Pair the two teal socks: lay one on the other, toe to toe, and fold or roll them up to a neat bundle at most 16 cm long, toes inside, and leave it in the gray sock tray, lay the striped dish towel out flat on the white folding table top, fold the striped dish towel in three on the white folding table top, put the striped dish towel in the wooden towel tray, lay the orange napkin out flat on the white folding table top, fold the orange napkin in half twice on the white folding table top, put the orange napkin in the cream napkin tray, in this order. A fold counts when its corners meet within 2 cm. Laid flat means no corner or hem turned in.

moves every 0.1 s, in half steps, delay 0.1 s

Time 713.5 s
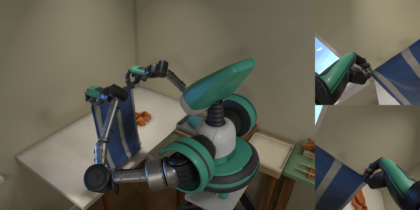C531 R463663570461588527428453551000t516544622i523555624m506555624r490543556l478542551e554691575 L426664522464588531567547443000t515457622i523444624m506446623r490457556l478458551e447685426

R471524522499500497500 L471522522499500497500
R474526521498500499500 L473526520498500496500
R474528521498500499500 L473528520
R473528523498500499500 L473528520498500499500
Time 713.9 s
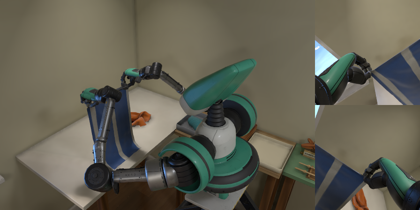C531 R457669575463589526427455551000t516544622i523555624m506555624r490543556l478542551e553692574 L420669527467590529568544442000t515457622i523444624m506446623r490457556l478458551e447685428

R474526521499500497500 L474528521498500499500
R474526521498500496500 L474528521498500499500
R474528521 L474528521499500497500
R474530519498500499500 L474528521499500497500
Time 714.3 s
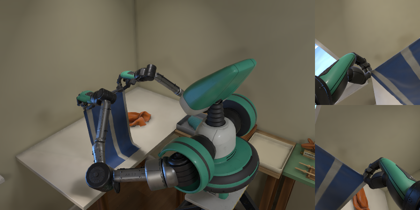C531 R451675579465591524426458552000t516544622i523555624m506555624r490543556l478542551e552693573 L414675531468590528569543441000t515457622i523444624m506446623r490457556l478458551e447687431

R474528519498500499500 L474528521497500498500
R474528519499500497500 L474528521497500498500
R475528520499500497500 L474526521
R474526521497500498500 L475528520499500497500
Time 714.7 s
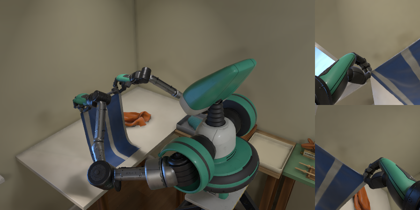C531 R445681584467592524425460552000t516544622i523555624m506555624r490543556l478542551e550694571 L408682536470592526570540440000t515457622i523444624m506446623r490457556l478458551e448689434

R474528521497500498500 L474526519499500497500
R475528520499500497500 L475526520497500498500
R475528520499500497500 L475528520497500498500
R474526521498500499500 L473528520
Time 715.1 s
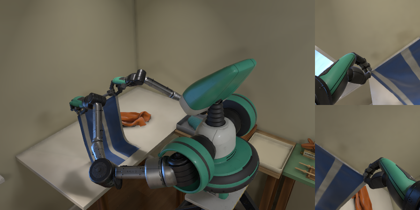C531 R439688588470593522424463553000t516544622i523555624m506555624r490543556l478542551e548695570 L402688540472593524570537439000t515457622i523444624m506446623r490457556l478458551e449689438

R474526521497500498500 L474528519499500497500
R476526518 L476526518
R479522517498500499500 L479522517498500499500
R484516514 L484516514
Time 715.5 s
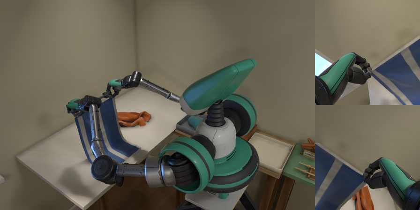C531 R434694592471594520423465554000t516544622i523555624m506555624r490543556l478542551e544694568 L397694545474594523571535439000t515457622i523444624m506446623r490457556l478458551e450690443

R489510510500500500500 L489510510498500499500
R495506504 L493506503
hold
hold
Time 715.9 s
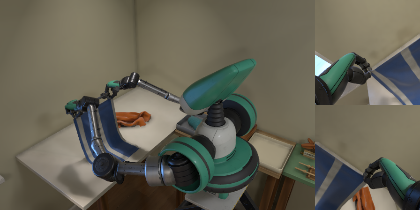C531 R432696594472594519423466554000t516544622i523555624m506555624r490543556l478542551e543694566 L395696546475594522571533438000t515457622i523444624m506446623r490457556l478458551e451689446

hold
hold
hold
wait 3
R510498499 L510498499
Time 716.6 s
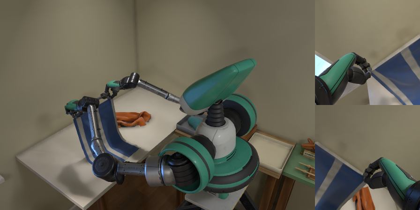C531 R432696594471594520423465554000t516544622i523555624m506555624r490543556l478542551e543694566 L395696546475594522571534438000t515457622i523444624m506446623r490457556l478458551e451690445

R520498499 L520498499502500501500e498500489
R528500497501500498500 L531498496
R534502496e527508517 L536498492
R533506493 L535502490
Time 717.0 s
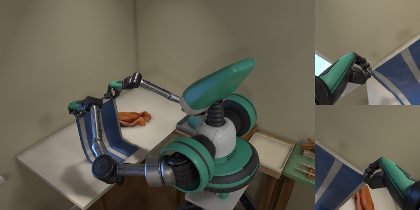C531 R436696594472594520423466554000t516544622i523555624m506555624r490543556l478542551e546695568 L399696546474594523571535439000t515457622i523444624m506446623r490457556l478458551e450690443

R529506488498500499500 L532502487
R527508484 L529504485
R527510480499500497500 L527510480498500499500
R529514478 L527514477
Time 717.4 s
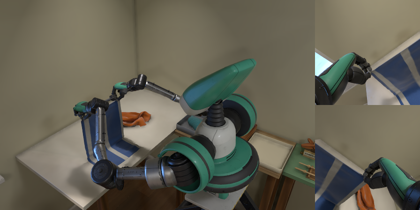C531 R443698591472594520423466554000t516544622i523555624m506555624r490543556l478542551e551698571 L406697543474594523571535439000t515457622i523444624m506446623r490457556l478458551e450693440

R527516477 L527518477499500497500
R526520479498500499500 L525520480
R523520479497500498500 L522520481497500498500
R521522483498500496500 L524520482497500498500
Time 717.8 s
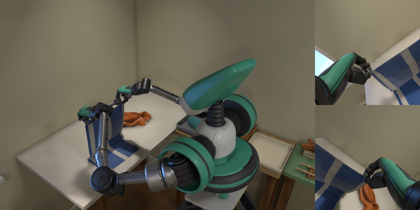C531 R449702586473594519423467554000t516544622i523555624m506555624r490543556l478542551e556702571 L412701538475594523571534439000t515457622i523444624m506446623r490457556l478458551e450696434

R520522484498500496500 L523524484498500496500
R520524484498500496500 L521526485498500496500
R520528484498500496500 L519528486497500498500e502506482
R519530486498500496500 L517528485497500498500
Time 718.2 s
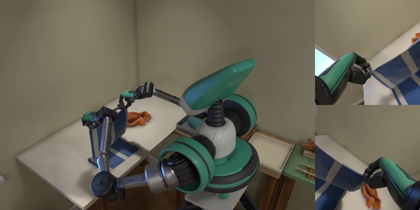C531 R453707583476595518422470555000t516544622i523555624m506555624r490543556l478542551e560705572 L417707535477595521572531438000t515457622i523444624m506446623r490457556l478458551e451699430

R519528486498500496500 L519528486498500496500
R519528486498500496500 L519530486496500495500
R518530488496500495500 L517528485496500495500
R518528488496500495500 L516528486496500495500
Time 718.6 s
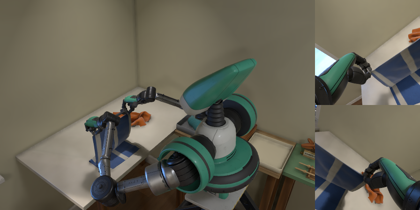C531 R457714579478596516421473555000t516544622i523555624m506555624r490543556l478542551e564709571 L421713532479596518573528437000t515457622i523444624m506446623r490457556l478458551e451701427

R518528488498500496500 L518526488
R515526488498500496500 L517526489497500498500
R514524490498500496500 L514524490497500498500
R510518492498500496500 L510520492498500496500
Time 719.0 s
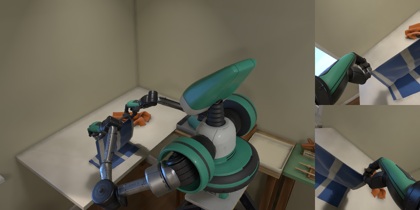C531 R461720577481597514420476556000t516544622i523555624m506555624r490543556l478542551e567711571 L424719529481597516573525437000t515457622i523444624m506446623r490457556l478458551e452703424

R507514493 L507514493498500496500
R505508496
L501502498
hold
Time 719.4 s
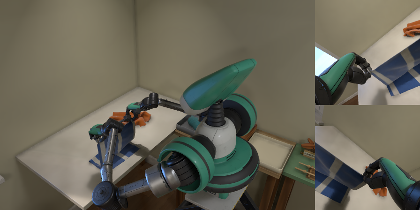C531 R462722576482597513420478556000t516544622i523555624m506555624r490543556l478542551e569712570 L425722528483597515574523437000t515457622i523444624m506446623r490457556l478458551e453704423

hold
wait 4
R500490500 L500490500502500501500
R497482501501500503500e497490508 L499482502
R497472501 L497472501502500504500
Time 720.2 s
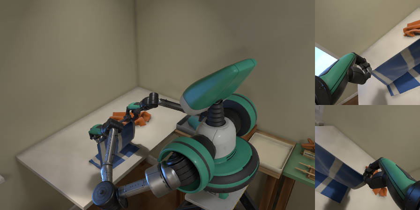C531 R462721576482597513420477556000t516544622i523555624m506555624r490543556l478542551e568711571 L425721528483597516574523437000t515457622i523444624m506446623r490457556l478458551e453704423

R499466502502500504500 L494466501502502504500
R496460502 L494464501502502504500
R494464501502500504500 L496466502502500504500e493484503
R494464501502500504500 L496466502502500504500
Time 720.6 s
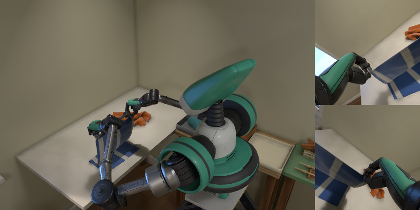C531 R461715576480597515421475556000t516544622i523555624m506555624r490543556l478542551e567710572 L424715528481597517573526436000t515457622i523444624m506446623r490457556l478458551e452702423

R496464502502500504500 L493464503503500502500
R496464502502500504500 L493464503505500503500
R495464504504500505500 L495464504504500505500
R495468504504500505500 L495468504502500504500
